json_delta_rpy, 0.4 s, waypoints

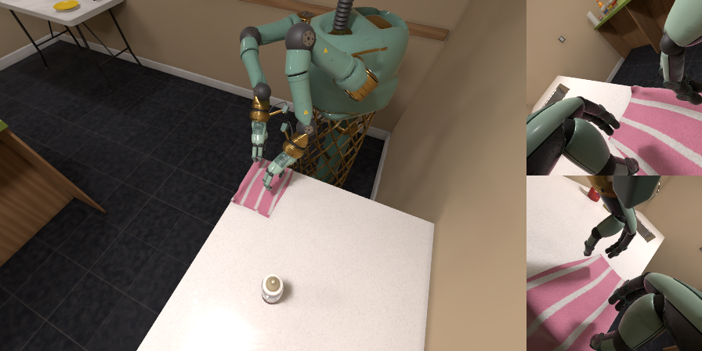R 366 161 69, -4 7 -100, 58 81 3, 43, tips 12 11 104, 18 67 105, 3 67 105. L 363 282 70, 4 2 -100, -91 -41 -4, 43, tips 13 -11 104, 18 -67 105, 3 -67 105. Camera 539 676 714, -19 -54 -82, -94 33 0

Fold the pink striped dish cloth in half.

{"right": {"position": {"x": 23.0, "y": 21.3, "z": -27.7}, "rotation": {"roll": 0.2, "pitch": -0.6, "yaw": 7.0}, "grip": 0.54, "thumb": {"thumb_x": 0.1, "thumb_y": -0.3, "thumb_z": 0.0}, "index": {"index_x": 0.0, "index_y": 0.2, "index_z": 0.0}, "middle": {"middle_x": 0.0, "middle_y": 0.1, "middle_z": 0.0}}, "left": {"position": {"x": -29.8, "y": -19.5, "z": -32.4}, "rotation": {"roll": -0.2, "pitch": 0.0, "yaw": 5.7}, "thumb": {"thumb_x": 0.1, "thumb_y": 0.2, "thumb_z": 0.0}, "index": {"index_x": 0.0, "index_y": 0.2, "index_z": 0.0}, "middle": {"middle_x": 0.0, "middle_y": -0.1, "middle_z": 0.0}}}
